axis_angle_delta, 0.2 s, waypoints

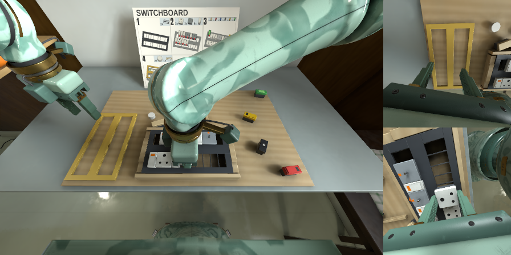R 354 12 877, 0 -1 -100, -100 0 0, 44. L 461 302 929, 0 0 -100, -26 -97 0, 60. Base. Head 0 54. Camera 215 0 1198, 58 0 -81, 0 -100 0

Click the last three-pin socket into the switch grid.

right position: -0.1 0.0 -1.1; rotation: -0.04 0.02 1.00 0.4; gripper: 3.5
left position: 0.0 0.0 0.0
base: 0.0 0.0 0.0
